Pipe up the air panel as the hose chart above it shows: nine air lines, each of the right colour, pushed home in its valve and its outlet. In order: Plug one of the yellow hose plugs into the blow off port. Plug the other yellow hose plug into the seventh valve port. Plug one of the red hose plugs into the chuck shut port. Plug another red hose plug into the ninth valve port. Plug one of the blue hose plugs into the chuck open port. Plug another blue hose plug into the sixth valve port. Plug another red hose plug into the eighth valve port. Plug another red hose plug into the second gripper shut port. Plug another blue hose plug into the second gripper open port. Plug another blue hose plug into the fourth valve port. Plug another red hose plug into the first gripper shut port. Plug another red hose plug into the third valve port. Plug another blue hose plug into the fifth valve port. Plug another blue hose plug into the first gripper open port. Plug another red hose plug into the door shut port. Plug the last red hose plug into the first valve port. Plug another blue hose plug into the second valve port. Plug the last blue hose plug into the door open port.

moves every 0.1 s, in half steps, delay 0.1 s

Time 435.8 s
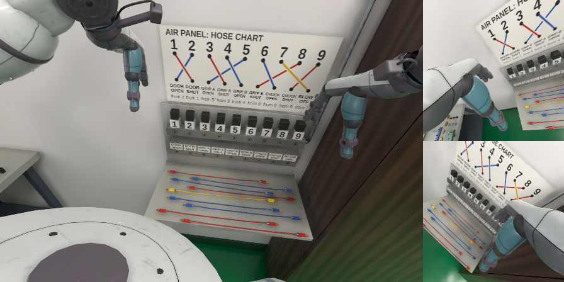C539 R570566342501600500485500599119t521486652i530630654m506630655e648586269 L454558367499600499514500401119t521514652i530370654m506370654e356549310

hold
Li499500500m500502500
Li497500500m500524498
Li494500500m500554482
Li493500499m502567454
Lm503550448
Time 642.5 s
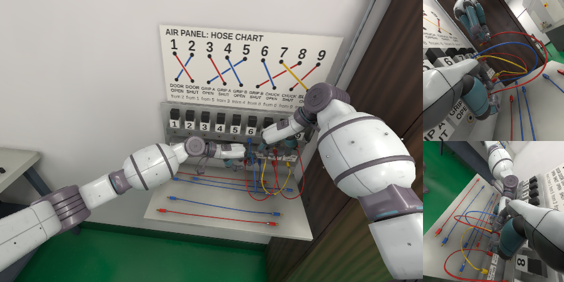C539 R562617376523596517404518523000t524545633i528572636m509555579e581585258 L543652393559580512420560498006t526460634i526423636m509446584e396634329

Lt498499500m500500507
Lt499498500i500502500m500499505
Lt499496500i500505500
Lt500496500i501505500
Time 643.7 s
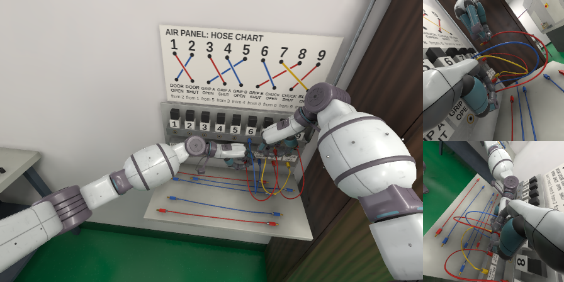C539 R562617376523596517404518523000t524545633i528572636m509555579e581585258 L544652394560579512420560498000t525453634i528435636m509446593e397634328

L496502533t499494496i501505496m500500497
L496502539t499491495i501508495m500501496
L494502537t499489495
Lt499491497i501507497m500500496
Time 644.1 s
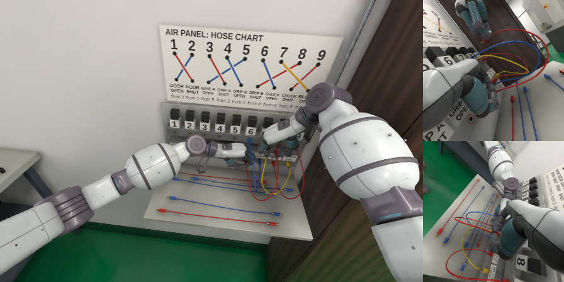C539 R562616375523596517405518523000t524545633i528572636m509555579e581585258 L545652394560579511420560498000t526454633i528436635m509446590e399634328

Lt499493498i501504498m500500496
Lt499494498i501503498m500500496
hold
hold
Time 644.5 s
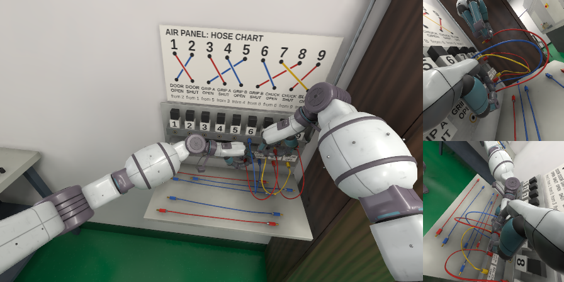C539 R562617375523596517404518523000t524545633i528572636m509555579e581585258 L544651396560579512420560498000t527453633i528436635m509446585e399634329

Lt498495498m500499500
L494502523t498498499i500500499m500499503
L496500519t498502500i499494500m500500506
L496500515t497505500i498490501m500500507
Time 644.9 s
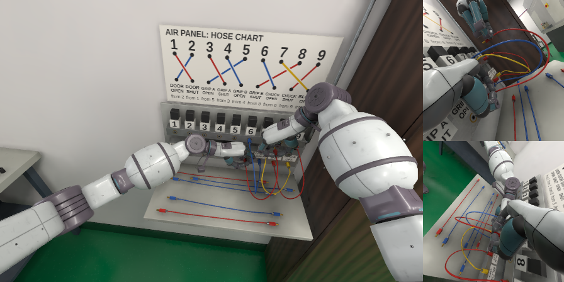C539 R562617375523596517404518523000t524545633i528572636m509555579e581585258 L544651396560579512420560498000t527454633i529435635m509446586e399634329

L495496509i498489501m500500505
R501502506 L494492503t498505500i497489502
R509498511 L492486499t500502500i498492502
R520496520 L489488489i500499500
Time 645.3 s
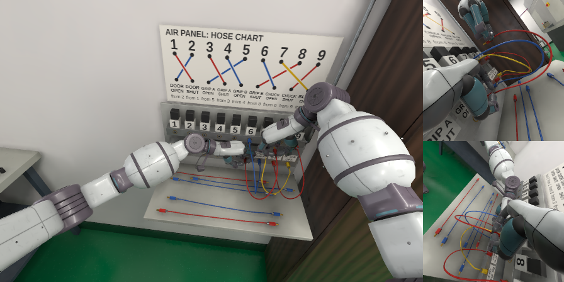C539 R562617377522596517404518523000t524545633i528572636m509555579e581585258 L543650396560579513420560497004t524459633i526424635m509446592e397633329

R534494531 L477478488t500499500i500502500e464492506
R541498542498500500500 L462472486t500499500e450490505
R535514544494502499500 L442476482e434494499
R525526544492502499500 L427486474e420498489
